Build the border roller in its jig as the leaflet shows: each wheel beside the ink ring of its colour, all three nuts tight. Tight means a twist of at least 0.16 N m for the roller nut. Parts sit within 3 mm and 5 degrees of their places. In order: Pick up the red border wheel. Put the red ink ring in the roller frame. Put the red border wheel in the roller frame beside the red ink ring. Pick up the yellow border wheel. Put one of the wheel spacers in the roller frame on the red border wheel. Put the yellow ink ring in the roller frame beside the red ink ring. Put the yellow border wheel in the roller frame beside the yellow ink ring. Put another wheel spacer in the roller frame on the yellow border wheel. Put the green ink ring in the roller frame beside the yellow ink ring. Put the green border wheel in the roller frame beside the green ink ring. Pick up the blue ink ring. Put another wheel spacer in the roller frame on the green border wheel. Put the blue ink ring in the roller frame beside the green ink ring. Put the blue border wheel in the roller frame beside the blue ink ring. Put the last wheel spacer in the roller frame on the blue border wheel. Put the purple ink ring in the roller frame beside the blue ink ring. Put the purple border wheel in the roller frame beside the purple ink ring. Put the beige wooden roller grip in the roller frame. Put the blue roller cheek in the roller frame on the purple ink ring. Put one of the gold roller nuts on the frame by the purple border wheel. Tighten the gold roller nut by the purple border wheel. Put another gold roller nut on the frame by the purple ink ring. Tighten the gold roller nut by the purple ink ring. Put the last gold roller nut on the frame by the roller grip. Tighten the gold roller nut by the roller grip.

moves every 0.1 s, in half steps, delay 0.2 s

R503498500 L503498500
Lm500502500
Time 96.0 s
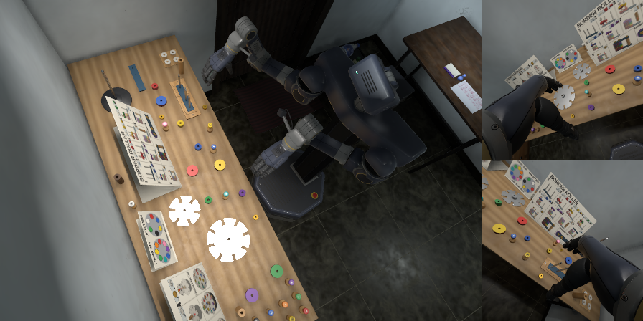C568 R514769447500600500417500445096t515488623i521606624m504606625r487607622l472604602e562784488 L560761349500600500583500555096t515512623i521394624m504394625r487393622l472396602e606775389

Li498500500m500519499r500511501l500502501
L504500499i496500500m500544485r500542494l502524507
Li495500500m501555462r502564467l506554496
Lm502541456r503551448l507561468
Li498500500m502518469r502524456l504538454
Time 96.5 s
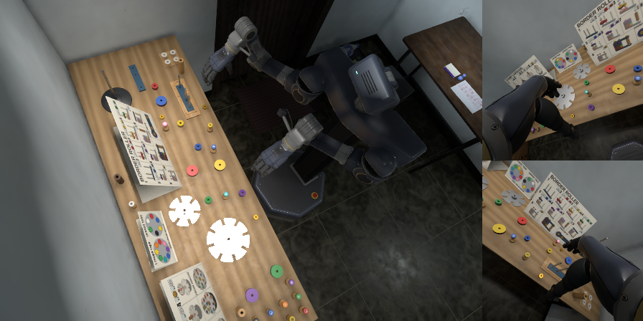C568 R514769447500600500417500445096t515488623i521606624m504606625r487607622l472604602e562784488 L560761348500600500583500555080t515512623i517394624m504438610r488437614l474423609e607775389

Lm501504487r501504479l502511463
Lm500501493l500500484
Lr500499495l501500494
Rm500498500
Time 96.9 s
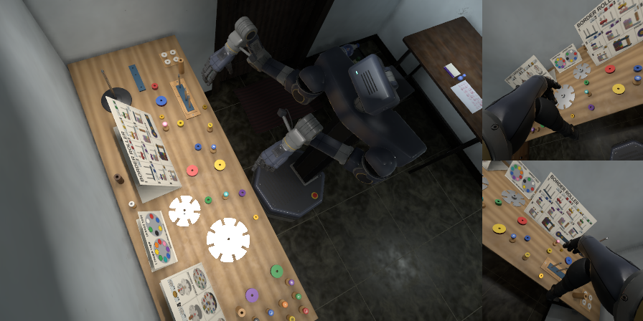C568 R514769447500600500417500445096t515488623i521606624m504606625r487607622l472604602e562784488 L560761348500600500583500555072t515512623i516395624m506456578r490461570l479461562e607775389

Ri498500500m500481499r500489501l500498501
Ri496500500m500456485r500458494l502476507
Ri495500500m502445462r502437467l506446496
Rm502459456r503449447l507439468
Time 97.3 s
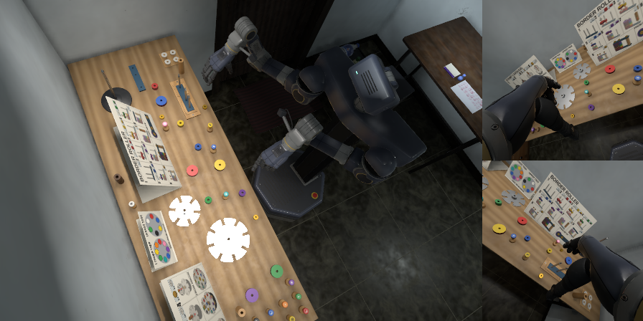C568 R514769447500600500417500445092t515488623i519606624m504584623r487591622l472598605e562784488 L560761348500600500583500555072t515512623i516394624m506456575r490460566l479461559e607775389

Ri498500500m502482469r502476456l505461455
Rr501496479l501489465
Rm500499493l500501483
Rr500500498
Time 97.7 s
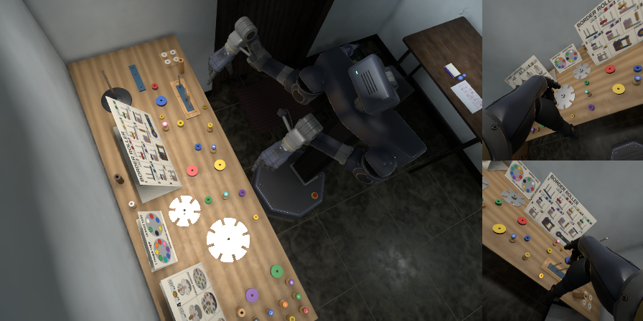C568 R514769447500600500417500445072t515488623i516605624m506544579r490539571l478538566e562784488 L560761348500600500583500555072t515512623i516394624m506456575r490460566l479461559e607775389

R504494499r500501496l501500497 L503494500
R504484499e500486500 L503484500e500486500
R504470499r500500498e501472499 L504470499e500472500
R504456499r500500499e500460500 L504458499e500460500
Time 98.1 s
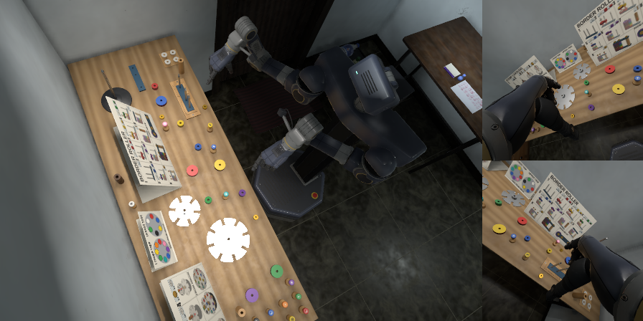C568 R514768447500600500417500445072t515488623i516605624m506543575r490540567l479539560e562783488 L560759349501600500583500555072t515512623i516394624m506456575r490460566l479461559e606774389

R504448499e497452500 L504450499e497452500
R501450499e497454500 L504450499e497452500
R501456499e499460499 L501456499e500458500
R503456500e500460500 L501458499e500460500
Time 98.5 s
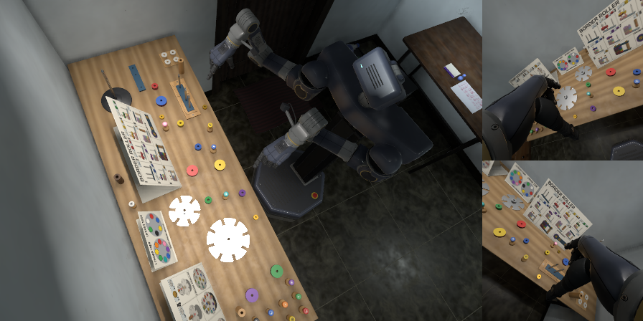C568 R514758447500600500417500445072t515488623i516605624m506543575r490540566l479539560e561775488 L560750348500600500583500555072t515512623i516394624m506456575r490460566l479461559e606766389

R503458500e500460500 L504460499e500460500
R503460500e501464501 L506462500e500462500
R504462499e501466499 L503462500e500464500
R504458499e500462500 L503458500e500460500
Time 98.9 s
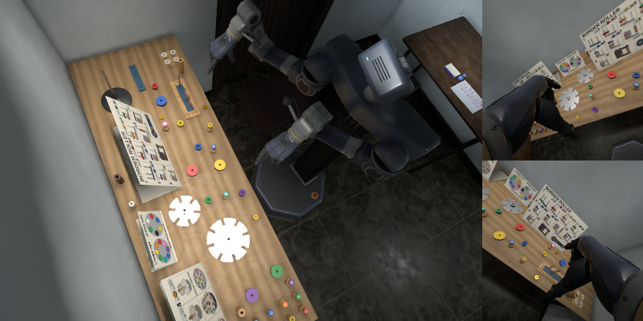C568 R514749447500600500417500445072t515488623i516605624m506543575r490540566l479539560e561765488 L560741348501600500583500555072t515512623i516394624m506456575r490460566l479461559e606757389

R504460499e500462500 L504460499e500462500
R503464500e503466500 L504466499e501466501
R503472500e506474500 L504474499e504472502
L503486500
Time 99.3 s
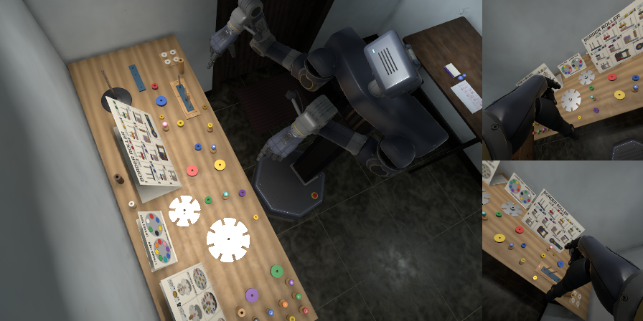C568 R514740447500600500417500445072t515488623i516605624m506543575r490540566l479539560e561755488 L560731348501600500583500555072t515512623i516394624m506456575r490460566l479461559e606746389

hold
hold
hold
R504496499
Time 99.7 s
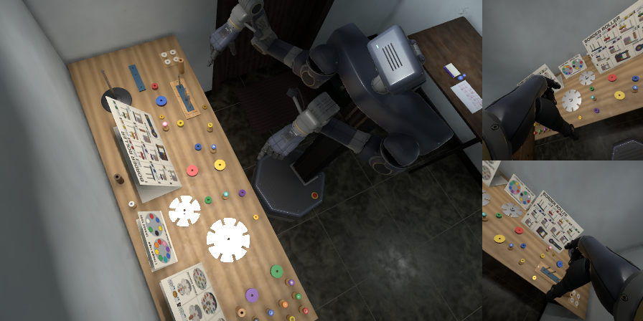C568 R514739447500600500417500445072t515488623i516605624m506543575r490540566l479539560e562753488 L560730349501600500583500555072t515512623i516394624m506456575r490460566l479461559e606744390

hold
B503496498
B511487495
B519476490
B526467486
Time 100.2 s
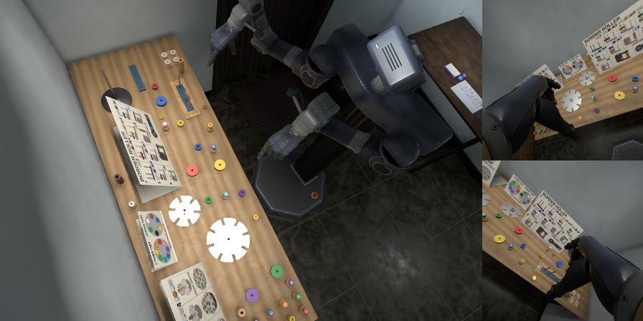C568 R513738447500600500416500445072t515488623i516605624m506543575r490540566l479539560e559753489 L559729349500600500584500555072t515512623i516394624m506456575r490460566l479461559e603744391

B532460484
B536456482
B537454481
B536454481
